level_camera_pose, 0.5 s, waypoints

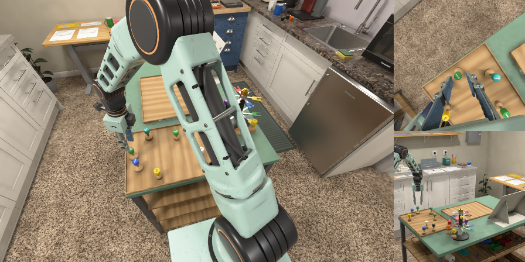R -287 585 430, -10 99 1, 10 0 99, 40. Base. Head -15 50. Camera 703, 0 77 64, 100 0 0
R428646358490599501510500599040 B500500500 E500500

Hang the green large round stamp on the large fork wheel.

R428656356490599501510500600040
